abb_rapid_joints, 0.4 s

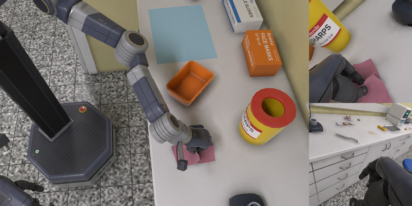R joints 74 88 -83 118 65 -59 66, 489 -222 173, 14 33 -93, 98 -18 8, 28, tips 15 17 124, 15 77 125, 7 44 75, -10 40 66, -22 39 59. L joints 8 71 -67 37 24 -80 81, 704 194 15, 0 0 -100, -64 -77 0, 0, tips 14 -36 125, 17 -51 125, 7 -44 65, -9 -40 58, -21 -41 52. Torso joints 568. Camera 790 -129 900, -31 37 -87, 77 64 -1
T_ROB_R: MoveAbsJ [73.9,87.6,-82.7,117.8,65.2,-58.8,66.0], vmax, fine, tool0;
T_ROB_R: g_MoveTo 28.4;
T_ROB_R: Set_thumb [15.2,17.0,124.1];
T_ROB_R: Set_index [15.5,77.1,125.0];
T_ROB_R: Set_middle [6.6,43.7,74.5];
T_ROB_R: Set_ring [-9.8,40.3,66.3];
T_ROB_R: Set_little [-21.7,39.2,59.3];
T_ROB_L: MoveAbsJ [7.6,71.0,-66.9,37.3,23.9,-80.3,80.8], vmax, fine, tool0;
T_ROB_L: g_MoveTo 0.0;
T_ROB_L: Set_thumb [14.5,-36.4,124.5];
T_ROB_L: Set_index [16.6,-51.3,125.5];
T_ROB_L: Set_middle [6.6,-43.8,64.8];
T_ROB_L: Set_ring [-9.4,-40.4,57.9];
T_ROB_L: Set_little [-21.2,-40.7,52.3];
Set_torso [567.8];

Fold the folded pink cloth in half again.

T_ROB_R: MoveAbsJ [74.0,87.6,-82.7,117.9,65.3,-58.8,66.0], vmax, fine, tool0;
T_ROB_R: g_MoveTo 28.7;
T_ROB_R: Set_thumb [15.3,16.5,124.0];
T_ROB_R: Set_middle [6.6,43.7,73.7];
T_ROB_R: Set_ring [-9.9,39.9,65.7];
T_ROB_R: Set_little [-21.5,39.1,59.2];
T_ROB_L: MoveAbsJ [8.7,72.3,-69.0,39.7,25.1,-81.9,81.6], vmax, fine, tool0;
T_ROB_L: Set_thumb [16.5,-49.8,120.5];
T_ROB_L: Set_index [18.7,-39.3,121.1];
T_ROB_L: Set_middle [6.6,-44.8,63.2];
T_ROB_L: Set_ring [-10.4,-41.3,56.9];
T_ROB_L: Set_little [-21.2,-41.6,51.3];
